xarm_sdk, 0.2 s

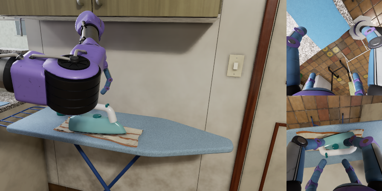R 497 -493 1108, 15 9 -98, 82 54 17, 79, tips 0 -50 179, 49 0 179, 0 49 179, -49 0 179. L 444 406 1199, 0 0 -100, 0 -100 0, 195, tips 0 110 179, 110 0 179, 0 -110 179, -110 0 179. Camera -268 -806 1345, 95 11 -30, 13 -99 3
right.set_servo_cartesian([497.4, -492.5, 1108.4, 170.0, 0.2, 123.2])
right.set_gripper_position(345)
right.move_thumb(0.0, -49.6, 178.9)
right.move_index(49.3, 0.1, 178.7)
right.move_middle(-0.3, 49.3, 178.9)
right.move_ring(-49.4, 0.3, 179.1)
left.set_servo_cartesian([444.4, 405.6, 1199.2, 179.9, -0.1, 0.0])
left.set_gripper_position(850)
left.move_thumb(0.0, 109.8, 178.8)
left.move_index(109.9, 0.0, 178.8)
left.move_middle(0.0, -109.9, 178.8)
left.move_ring(-109.9, 0.0, 178.8)

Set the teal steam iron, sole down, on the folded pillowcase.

right.set_servo_cartesian([493.8, -493.2, 1110.6, 169.9, -0.2, 123.4])
right.set_gripper_position(347)
right.move_thumb(0.0, -49.2, 178.9)
right.move_index(49.9, -0.2, 178.7)
right.move_middle(-0.3, 49.6, 179.0)
right.move_ring(-49.8, 0.3, 178.3)
left.set_servo_cartesian([444.1, 405.5, 1199.2, 180.0, 0.0, 0.0])
